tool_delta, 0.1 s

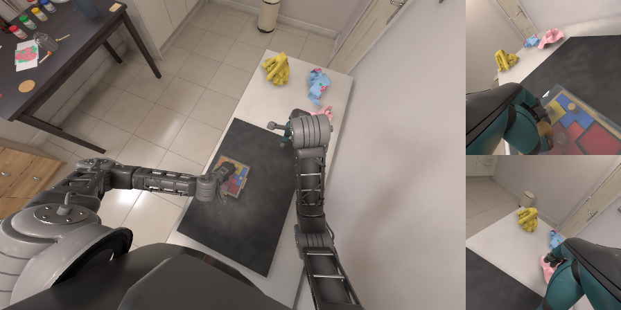R 201 514 261, 0 100 0, 41 0 91, 96, tips 15 -12 123, 21 106 124, 4 106 125, -13 107 122. L -21 752 144, 0 100 4, -59 4 -80, 15, tips 15 -32 124, 23 -61 125, 7 -63 125, -10 -43 55. Camera 824, 0 95 31, 100 0 0

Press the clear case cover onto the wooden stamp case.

R500500500 L500500500500500500485t502488497i499507498m500506498r500500500
